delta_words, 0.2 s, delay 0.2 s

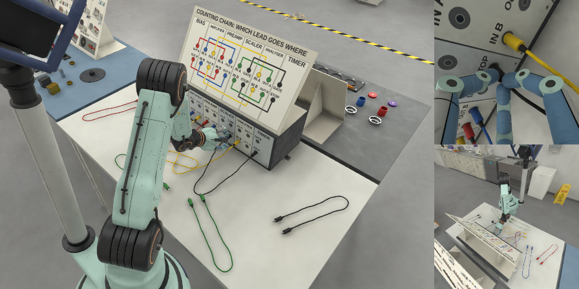R 31 862 857, 61 58 54, -44 82 -38, 7, tips 0 -19 146, 8 -1 140, -7 -1 140. Base. Camera 925, 0 72 69, 100 0 0

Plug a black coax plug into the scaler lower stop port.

R left 3 down 1 near 3 tipaway 0 open 7t500500500i482496488m518495488 B500500500
